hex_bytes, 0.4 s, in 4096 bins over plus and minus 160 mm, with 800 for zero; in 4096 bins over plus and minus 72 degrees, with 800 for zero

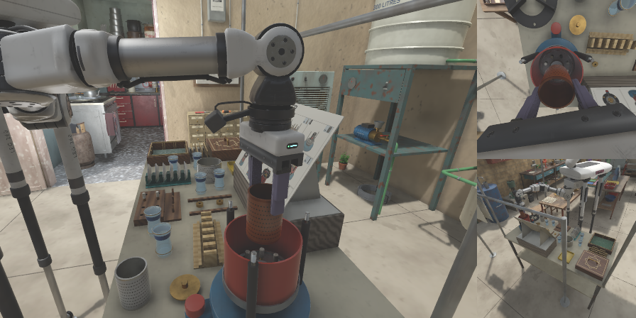R 49 201 357, 0 100 0, -45 0 90, 60. Base. Camera 471, 1 35 94, 100 -2 0

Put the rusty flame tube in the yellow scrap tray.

7E28477B67FC7FD7FA8C7800800800
